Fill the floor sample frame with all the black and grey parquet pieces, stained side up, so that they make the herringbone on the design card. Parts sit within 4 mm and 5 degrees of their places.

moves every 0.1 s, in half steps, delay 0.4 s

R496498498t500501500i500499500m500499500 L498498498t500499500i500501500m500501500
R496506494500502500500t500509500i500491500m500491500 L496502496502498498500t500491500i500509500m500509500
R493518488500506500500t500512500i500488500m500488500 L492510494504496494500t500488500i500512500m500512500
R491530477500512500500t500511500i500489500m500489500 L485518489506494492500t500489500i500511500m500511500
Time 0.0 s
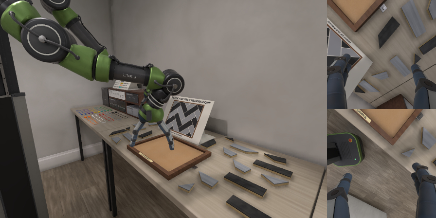C513 R489564382500600500599500489126t500425646i512574647m488574647e427482358 L474564534500600500401500511126t500575645i512426647m488426647e422489484

R486536465500516500500t500510499i500490499m500490499 L481520485505492490500t500489500i500511500m500511500
R481538453500524500500t500511500i500489500m500489500 L475520481505488490500t500489500i500511500m500511500
R477538443500530498500t500511500i500489500m500489500 L469520478505484490500t500489500i500511500m500511500
R474536435500536498500t500512500i500488500m500488500 L464520474505480490500t500489500i500511500m500511500
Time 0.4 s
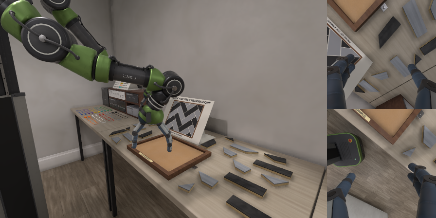C513 R489566381500600500599500488116t500433646i512565647m488565647e427481358 L474565534501600501400501510116t500568646i512434647m488434647e421490483

R472534430500540500500t500511500i500489500m500489500 L462522472505478490500t500489500i500511500m500511500
R472534430502542500500t500511500i500489500m500489500 L460522472505476490500t500489500i500511500m500511500
R474538429500542500500t500511500i500488500m500488500 L460522472504476492500t500497500i500503500m500503500
R472532428500540500500t500504500i500497500m500497500 L462520472504478492500t500485498i500512499m500512499
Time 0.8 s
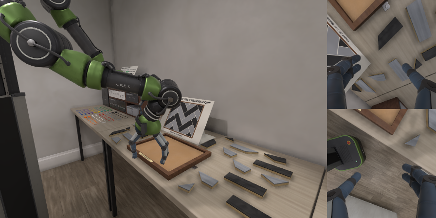C513 R487572374500600500597500475090t500446646i512553647m488553647e425484354 L470569531507600504400507503090t500554646i512447647m488447647e414495479

R476518427500540498500t500516497i500488498m500488498 L462520472503478490500t500498500i500502500m500502500
R474506427500540498500t500503500i500498500m500498500 L462522472501478490500t500484497i500512498m500512498
R474498427500542500500t500515497i500488498m500488498 L460522470500478492500t500503500i500499500m500499500
R472498428500542500500t500496501i500501501m500501501 L462522472498478496500
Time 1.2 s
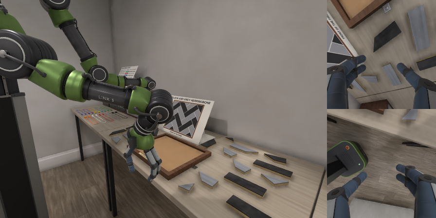C513 R482580360500600500586500449060t500461646i512538647m488538647e418491346 L463574526512599509402514487067t500543646i512458647m488458647e405501474

R472498426500542500500 L462522470498478496500
R470500426500542500500 L462518472498478496500
R472498426500540500500 L462510472502478492500
R474498425500540500500 L462502472501478490500i500499500m500499500
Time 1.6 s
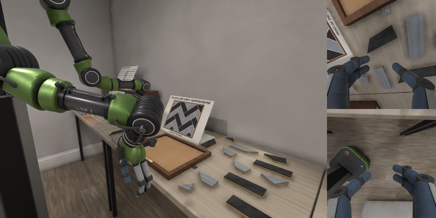C513 R477581348500600500570500429041t500472644i512530646m488530646e409497340 L457578521516598512405519474050t500534645i512466646m488466646e397505468

R472498428500540500500 L462500470501476490500
R472500428498542500500 L462500472500476492500
R472500428498542500500 L462500472498478494500
R474500427498542500500 L462498474498478496500
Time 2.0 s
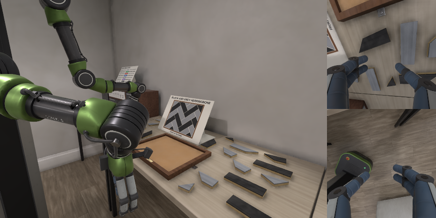C513 R473581335500600500550500414051t500465645i512533647m488533647e401501335 L450581517518597514410522462058t500539645i512463646m488463646e391507464

R474498427500542500500 L462498474500478494500
R474500427500542500500 L462498474500478494500
R472502430500540498500 L462500474498478494500
R472502428498540498500 L462500474496478496500
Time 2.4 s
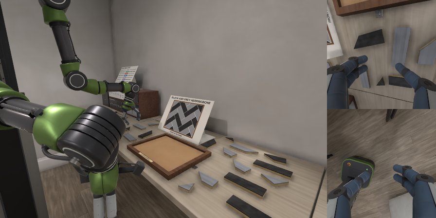C513 R468581322500600500526500404051t500465646i512533647m488533647e394503331 L444581512520597516418526449059t500539645i512462646m488462646e382509458

R470500428498540500500 L462500474496478496500
R472498430500542500500 L462500474496478498500
R474498429500542500500 L462500474494478498500
R474498429500542500500 L464500474494478500500
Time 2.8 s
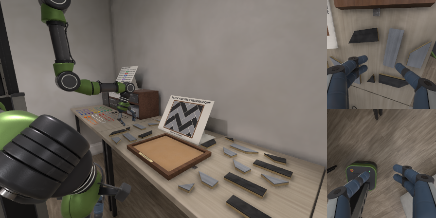C513 R464582309500600500501500400051t500465646i512533647m488533647e389504328 L438581507521596518426528438059t500539645i512462646m488462646e376509452

R474496429498542500500 L464498474494478498500
R474494429498540500500 L464498474496478498500
R476496427498540500500 L460500474494478500500
R474498427500540500500 L462500474494478500500
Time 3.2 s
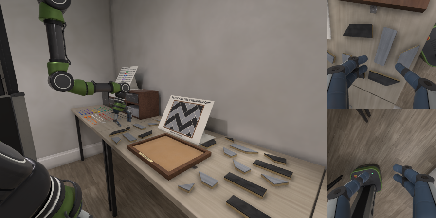C513 R459582296500600501476501403051t500465646i512533647m488533647e385505326 L431581503520596518436527428059t500539645i512462646m488462646e370509447

R472500428500542500500 L462502474494478498500
R472500428498542500500 L462500474496478498500
R472500428498542500500 L462500474496478500500
R472500428498542500500 L462500474494478502500
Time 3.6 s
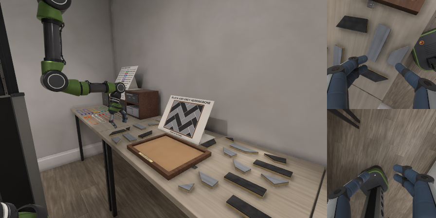C513 R455581285500600500455500411051t500465646i512533647m488533647e383505323 L426581498518597518445525420059t500539645i512462646m488462646e365508442

R472500430500542500500 L464500474492478502500
R474500429498540500500 L464500474492478502500
R474500429498540500500 L465500476494476502500
R474498429498540500500 L465500476494476502500
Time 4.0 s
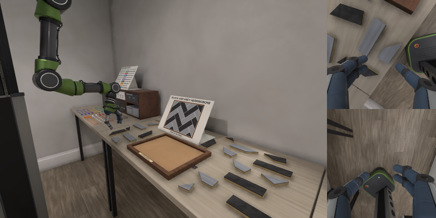C513 R450581272500600500433500425051t500465646i512533647m488533647e382505320 L419581494516597517457522413059t500539645i512462646m488462646e361507437

R474496429500542500500 L463500476494478502500
R474496429500540500500 L463500476492478500500
R474498431498540500500 L465500478494478502500
R476500441498534500500 L469500480494480502500
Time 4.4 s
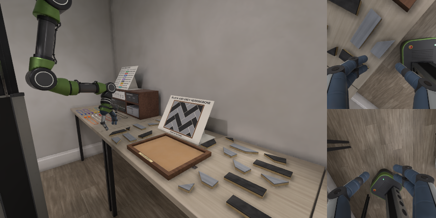C513 R446582259500600500417500445051t500465646i512533647m488533647e381504316 L413581489512598515469518407059t500539645i512462646m488462646e358506432

R479500451498530500500 L473500484494484502500
R484496463498522500500 L479500487494488502500
R488498475498516500500 L484500493496492502500
R493498486500510500500 L490500497
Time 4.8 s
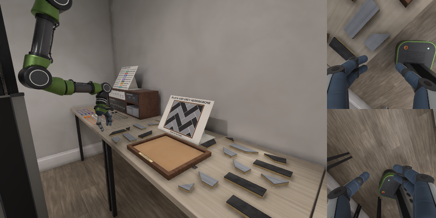C513 R441582244500600501405500470051t500465646i512533647m488533647e381502310 L406581484508599512484514402059t500539645i512462646m488462646e357504426

L494500500500498500500
hold
hold
hold
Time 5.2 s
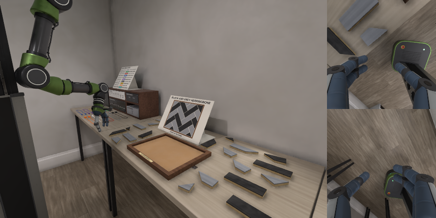C513 R439582238500600500402500482051t500465646i512533647m488533647e381501307 L403581481506599510491511401059t500539645i512462646m488462646e356503423

hold
R496496504 L496500502
R496494504
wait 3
B501500501
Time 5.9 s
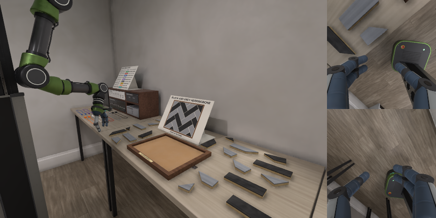C513 R438582237500600500401500484051t500465646i512533647m488533647e381501307 L402581481506599510492511401059t500539645i512462646m488462646e356503422

B505501506
B512502514
B521503525
B529504535
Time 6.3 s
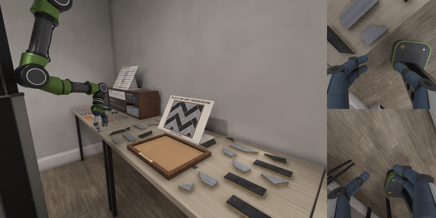C513 R438581237500600500401500484051t500465646i512533647m488533647e381501307 L402581481506599510492511401059t500539645i512462646m488462646e356503422

B537506543
L506502504 B543507551
B549508558
R500498504498500500500 B553509565
